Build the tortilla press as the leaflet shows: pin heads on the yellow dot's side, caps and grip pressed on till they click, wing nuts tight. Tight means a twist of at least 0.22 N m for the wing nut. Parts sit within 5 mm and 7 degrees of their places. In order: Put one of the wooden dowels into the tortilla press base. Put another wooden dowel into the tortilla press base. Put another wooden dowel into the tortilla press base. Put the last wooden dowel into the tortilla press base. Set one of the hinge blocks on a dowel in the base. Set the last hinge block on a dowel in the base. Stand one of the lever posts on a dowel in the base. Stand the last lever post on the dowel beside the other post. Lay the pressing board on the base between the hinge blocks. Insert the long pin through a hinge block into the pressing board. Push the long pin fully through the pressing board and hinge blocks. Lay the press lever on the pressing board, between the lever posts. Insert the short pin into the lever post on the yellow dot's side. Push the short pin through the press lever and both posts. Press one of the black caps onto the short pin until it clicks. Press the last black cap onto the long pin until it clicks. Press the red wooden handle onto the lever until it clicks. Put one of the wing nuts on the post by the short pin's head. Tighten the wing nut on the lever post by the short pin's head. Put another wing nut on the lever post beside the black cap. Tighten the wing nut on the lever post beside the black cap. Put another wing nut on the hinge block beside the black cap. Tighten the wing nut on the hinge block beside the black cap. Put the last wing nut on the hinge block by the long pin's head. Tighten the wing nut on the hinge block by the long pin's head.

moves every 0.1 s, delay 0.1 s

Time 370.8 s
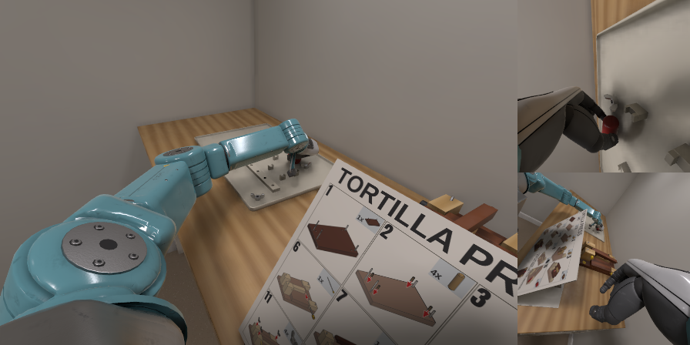C532 R591526223500600500499500600017t515524624i515569625m507544574e594524145 L531596435472568568408500462017t515477624i515434626m507455562e464561353 E560531

Lt500505500i500493500m500501506
Lt500502500
Lt500499500m499500506
R500498500 L500498500m499500506
R500488500 L500487500
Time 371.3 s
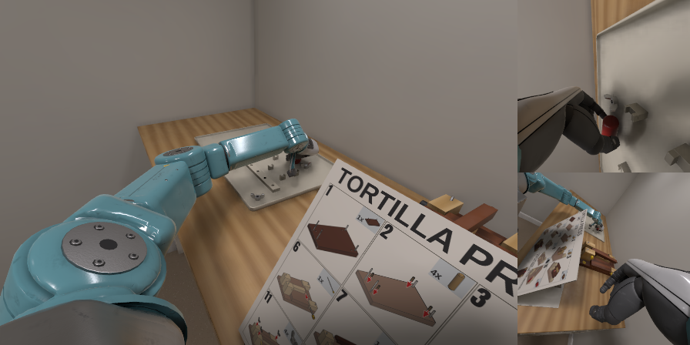C532 R591526223500600500499500600017t515524624i515569625m507544574e594524145 L531596435472568568408500462024t515481624i515427626m507456569e464561353 E560531

R500477500 L501474500499499500500
R499465500 L505465499494497499500m500500502
R500459500 L511463496488495497500
R500464500e496478515 L521463484480491494500
R500475500e495483509 L528464469473488492500
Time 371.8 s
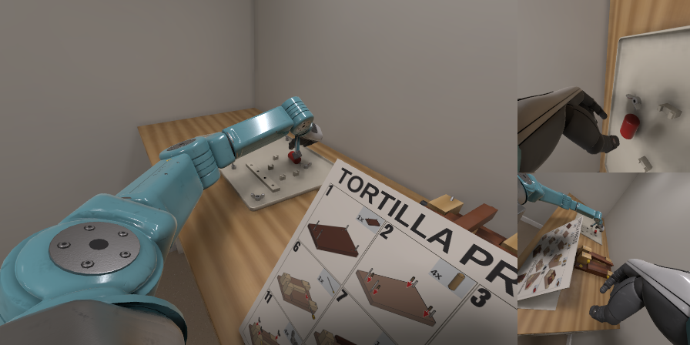C532 R591513223500600500499500600017t515524624i515569625m507544574e594517151 L533583434471574561409499458024t515480624i515427626m506457574e469557354 E560531

R500488500500500500500 L529466454470487489500
L524471447469487488500
L517476443470486486500
R500500500 L512479440470486485500e497496501
L506482439471486483500
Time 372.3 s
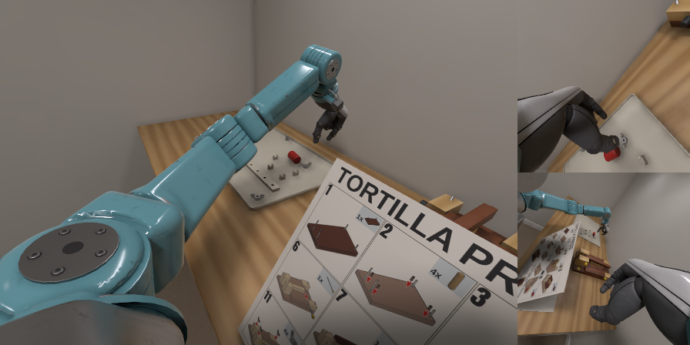C532 R590506223500600500499500600017t515524624i515569625m507544574e592512154 L546567409481598510419490442024t515480624i515427626m506457574e484548353 E560531

L502483438471486482500
L499486439473486481500
L496488441475487480500
L493491448478489482500
L493493459482491485500
